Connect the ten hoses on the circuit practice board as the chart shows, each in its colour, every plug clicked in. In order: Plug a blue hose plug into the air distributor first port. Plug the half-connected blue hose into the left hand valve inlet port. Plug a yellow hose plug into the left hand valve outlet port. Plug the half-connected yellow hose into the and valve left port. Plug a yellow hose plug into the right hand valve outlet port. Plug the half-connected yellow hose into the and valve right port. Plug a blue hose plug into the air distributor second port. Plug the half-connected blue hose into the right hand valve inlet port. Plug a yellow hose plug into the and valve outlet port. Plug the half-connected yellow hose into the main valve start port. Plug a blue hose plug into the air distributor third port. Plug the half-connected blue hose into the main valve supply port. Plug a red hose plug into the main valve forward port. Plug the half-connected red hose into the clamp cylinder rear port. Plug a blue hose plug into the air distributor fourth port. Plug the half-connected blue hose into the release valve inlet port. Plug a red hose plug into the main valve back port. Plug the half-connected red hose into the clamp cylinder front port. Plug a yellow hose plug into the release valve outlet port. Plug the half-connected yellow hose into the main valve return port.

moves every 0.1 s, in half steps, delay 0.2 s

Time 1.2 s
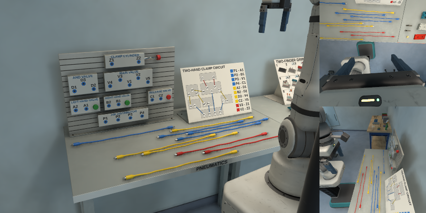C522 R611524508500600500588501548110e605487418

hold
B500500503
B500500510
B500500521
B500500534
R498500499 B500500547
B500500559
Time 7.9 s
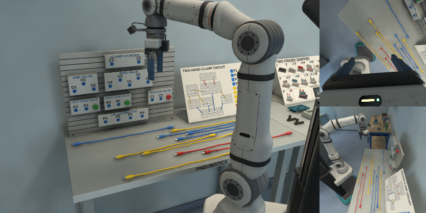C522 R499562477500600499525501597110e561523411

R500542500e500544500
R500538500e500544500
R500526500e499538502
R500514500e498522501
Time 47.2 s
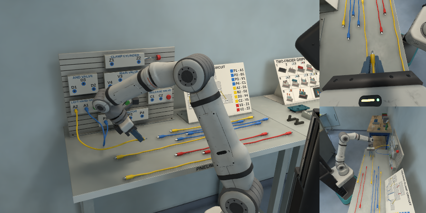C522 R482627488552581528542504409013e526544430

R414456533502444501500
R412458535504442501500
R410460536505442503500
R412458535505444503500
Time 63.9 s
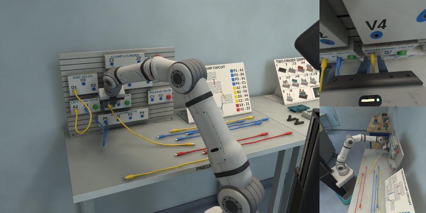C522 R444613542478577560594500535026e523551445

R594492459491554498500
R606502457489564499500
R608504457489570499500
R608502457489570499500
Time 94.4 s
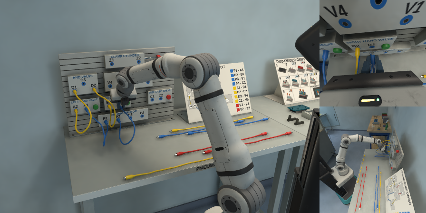C522 R456615541477578558593500537013e532546441

R494498514
R495498512
R496498509
hold
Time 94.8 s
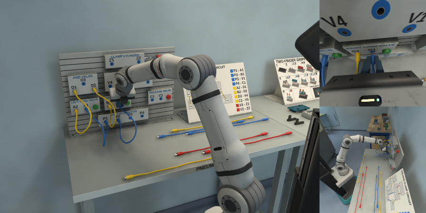C522 R455614545477578558593500537013e530548444

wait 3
R499500502
R497500505
R496500509
R495500512
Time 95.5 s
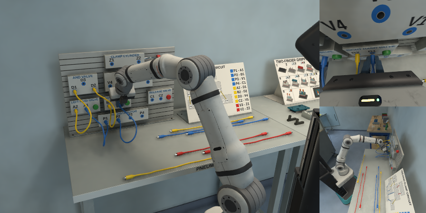C522 R454614546477578558593500537013e529548445

R494500516
R495500518
R495500518
hold
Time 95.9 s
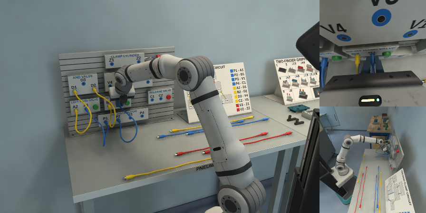C522 R454614547477578558593500537013e528549446

hold
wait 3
R498500509
R499500504503500503515
R499500502
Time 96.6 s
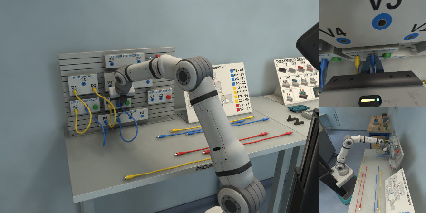C522 R454614547477579557593500537013e528549447

hold
R500500500502500499500
R501496498
R506484484500498500500
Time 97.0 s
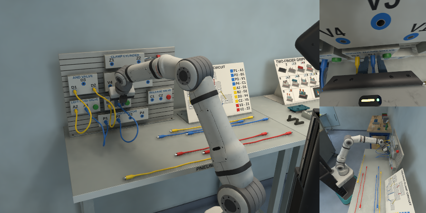C522 R453614548476578558593501537028e528549446

R511470466498492499500
R522466438495480497500
R532474414493468496500
R538488393492456494500
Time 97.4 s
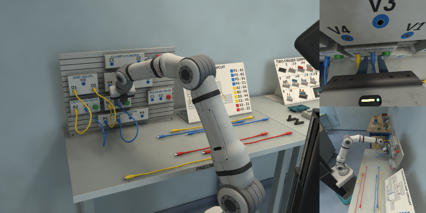C522 R455611544475578557592500539028e531547443

R541502380492446492500
R537516373491442490500
R532524370491440490500
R527530370493440491500
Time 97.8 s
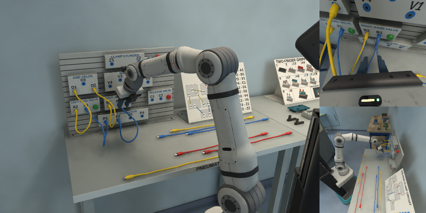C522 R462609523463582544576499565028e544539430

R527536374496440493500
R527542374496438493500
R525546375496438493500
R523546377496438493500
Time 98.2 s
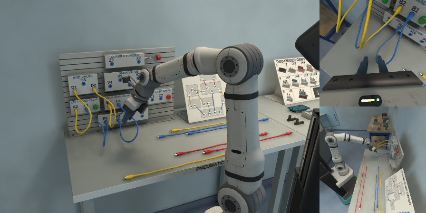C522 R468614496454586523542498591028e555535417

R523544383496440493500
R522538400496446495500
R520530415497452497500
R516524431497462497500
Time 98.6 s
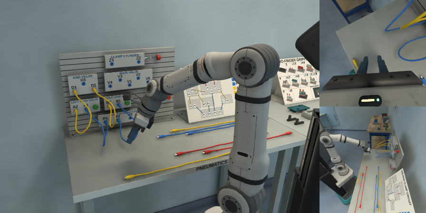C522 R473624470453588501499499600028e561535410

R513520442498470499500
R509516460499478498500
R509510473499484498500
R504506486
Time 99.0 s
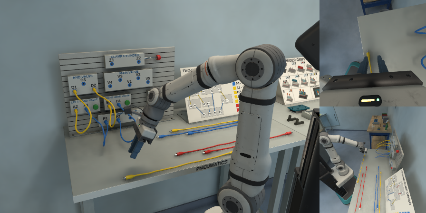C522 R477629455456589487471500596028e564535407

hold
hold
hold
R498514499496498509500
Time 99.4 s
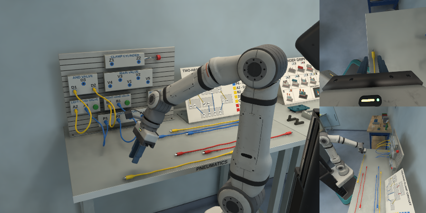C522 R478631451458589484464500593028e564535407

R496530499492498517500
R496538499490498524500
R495538497491500526500
R495540495493500521500
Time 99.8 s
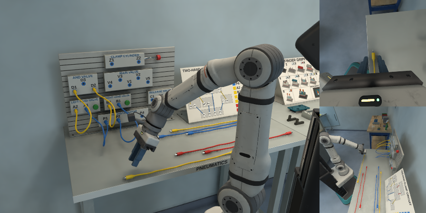C522 R477635451451585480463501593028e563535408

R490542494495500512500
R490540494497500505500
R493532496
R495522497
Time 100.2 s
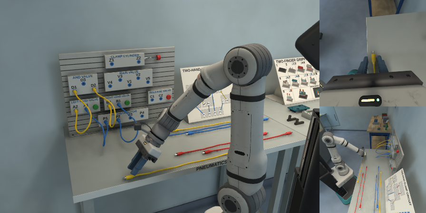C522 R476644450441577476463501593028e558535414

R496514499
R498508501
hold
R500500500
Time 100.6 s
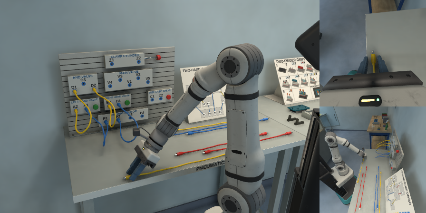C522 R475648450441577476463501593028e554536418

R500498500501500502472
hold
R500500500500500500500
hold
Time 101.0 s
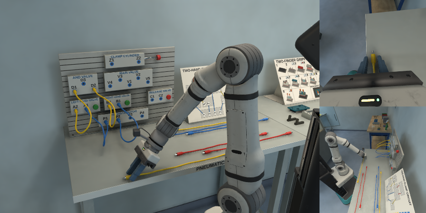C522 R475648450440577476463500593028e554536418

hold
hold
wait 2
R497480505500504500500
R493458512499508498500
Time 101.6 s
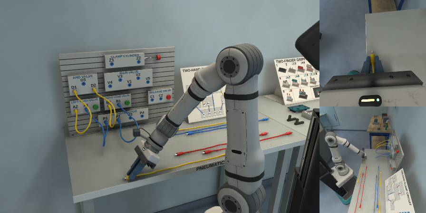C522 R475648450441577476463500593012e554536418

R481438528501518496500
R469428544501528496500
R455418561501540496500
R448412573501548496500
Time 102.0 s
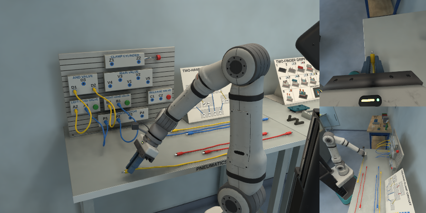C522 R473641453440578480469501595012e557535414

R444408580499554496500
R444408580499558498500
R442410583500558500500
R442410583501558502500
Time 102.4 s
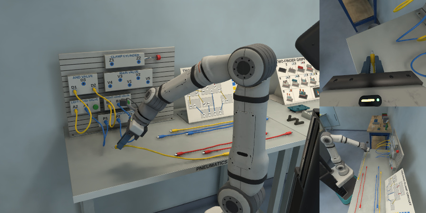C522 R462623468440580500501501600012e559535411

R440414583499560502500
R440418583499560502500
R439428584501560502500
R437436586503558503500
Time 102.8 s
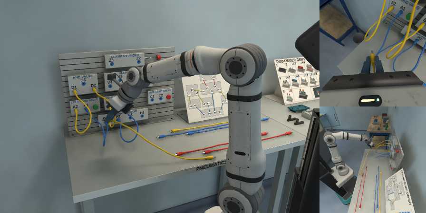C522 R450603485445580524543502590012e554535415

R437448580505554503500
R440458573505550503500
R444470568504546501500
R449478562504538501500
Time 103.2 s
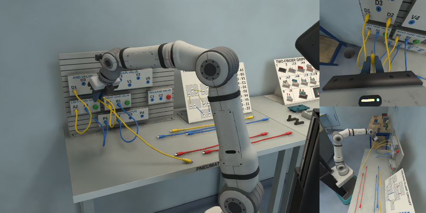C522 R437590503459579545575502566012e538539425

R459488553504528501500
R468494542504520501500
R478498531502512501500
R484500523
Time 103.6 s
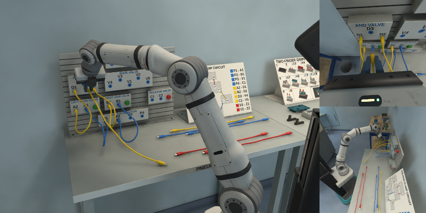C522 R426585516473577557591500542012e521548434

R494500514500502500500
hold
hold
hold
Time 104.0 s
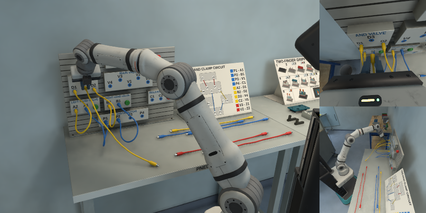C522 R422584522476577559593500537012e515553438

hold
hold
R496498509
R491496521
R489498528
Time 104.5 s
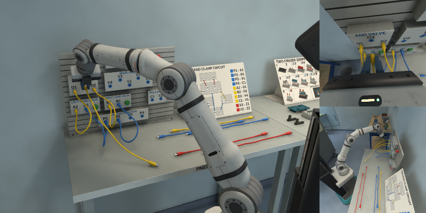C522 R422585522476577559593500537012e515553438

R493498525
R493498521
R493498519
R494500516
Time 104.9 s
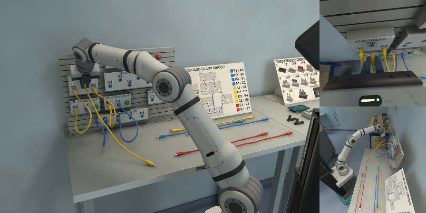C522 R421584526476577559593500537012e511556442

R496498514
R497498511
R495500512
hold
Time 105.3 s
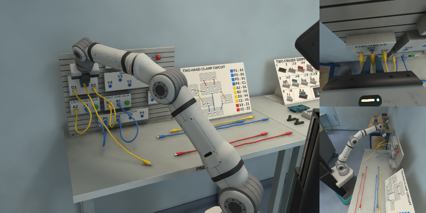C522 R419584530476577559593500537012e509559445

hold
hold
hold
R498500507
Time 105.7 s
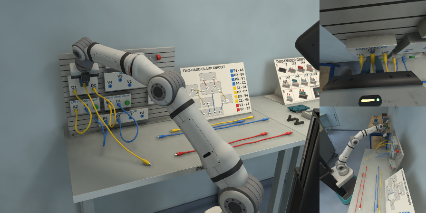C522 R419584531476577559593500537012e507561446

R497500511
R496500514
R494498516
R493498519
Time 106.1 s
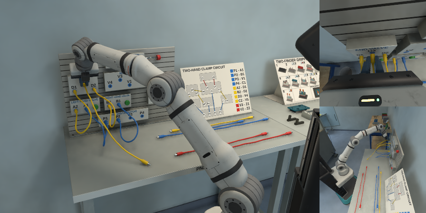C522 R418584532476577559593500537012e507562446

R494500516
R495500512
hold
hold
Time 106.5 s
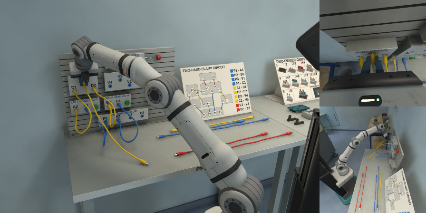C522 R418584533477578558593500537012e505564448

hold
hold
hold
hold
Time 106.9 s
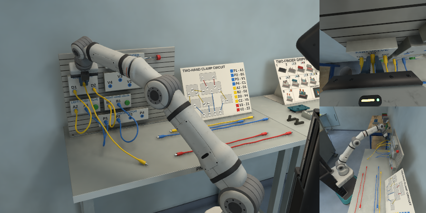C522 R418584533477578558593500537012e505565448

R498500509
R499502504504500501514
hold
hold
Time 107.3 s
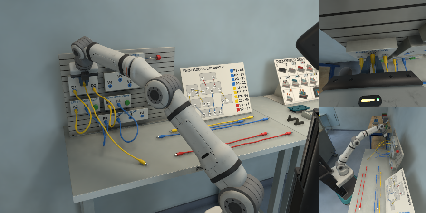C522 R418584533477578559593500537012e505564448

hold
hold
hold
R501496498
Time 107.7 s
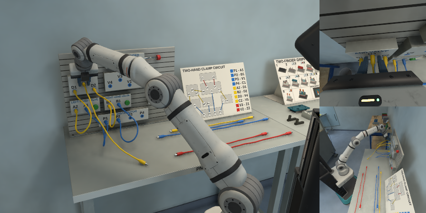C522 R418584534477577560593500537026e505563448

R508486485498502501500
R519476465498508501500
R536478442496522499500
R552492421494536500500
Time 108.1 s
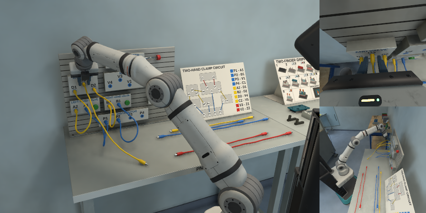C522 R419582532477577560594500535026e506563447

R565514407491550498500
R575532400491560498500
R574546400489568499500
R573552405490570501500
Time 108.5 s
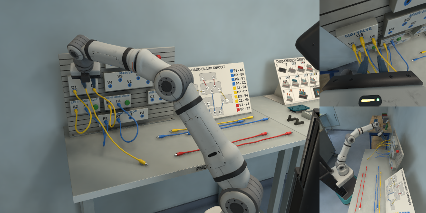C522 R430582514495580560600501507026e512553437

R572558411490572501500
R574564415490572503500
R574568425492572502500
R577572433492572502500
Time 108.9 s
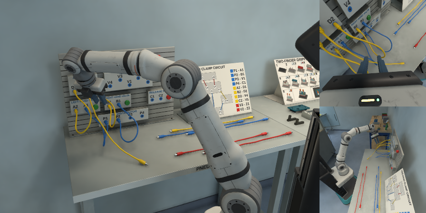C522 R445594495522584550591501458026e517548429

R576574445493574504500
R577574455493572506500
R574572467495568505500
R570566474497564505500
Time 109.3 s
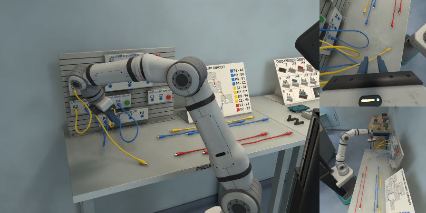C522 R461609482541586530557501418026e521546427

R559560479497556505500
R549554484497548503500
R540544487499540502500
R533534491499532502500
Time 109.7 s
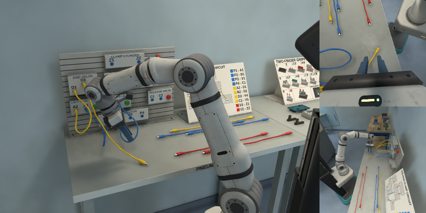C522 R475623477546589509517501401026e526544428

R523524493501522502500
R514516498500514500500
R506508500500508500500
hold
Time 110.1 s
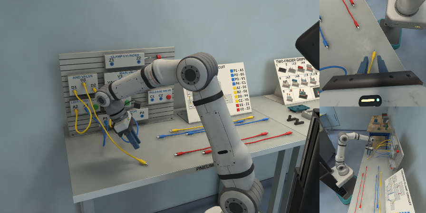C522 R482630475546589499496501400026e528544430

hold
R499500498
R500502500501500502500
R504512499502504508500
R510524499504510513500
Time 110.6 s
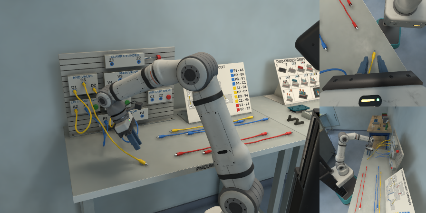C522 R482630475545589497493501400026e528544430

R514530498507514519500
R514530498510516520500
R512536497509512516500
R508542498506508513500
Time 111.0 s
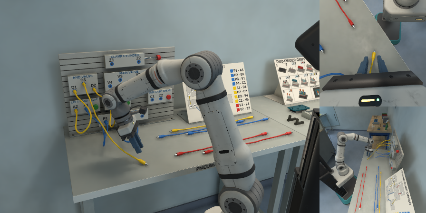C522 R484636474536593498485504401026e534541428

R502542499
R501534502
R501526502
R500516500
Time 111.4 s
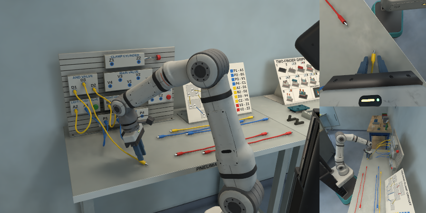C522 R486643474528596500480506402026e535541428

R500508500
hold
hold
R502498499500500500474
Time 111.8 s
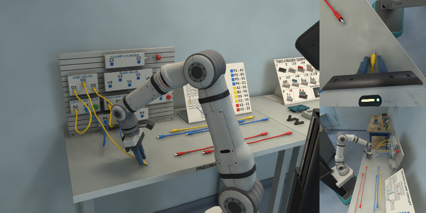C522 R485647474528596500480506402026e533542429

hold
hold
hold
hold
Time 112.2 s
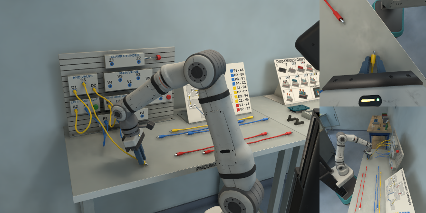C522 R486647474528596500480506402015e533542429

hold
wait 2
R497482505500498500500
R495462512500494500500
R486440525502484499500
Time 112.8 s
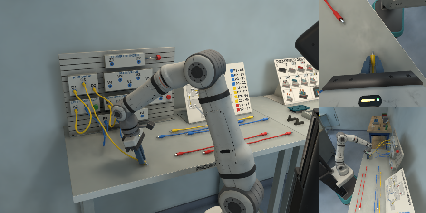C522 R486647474528596500480506402013e533542429

R479426537501474498500
R471412552501462498500
R470408563501452498500
R474414561501448496500
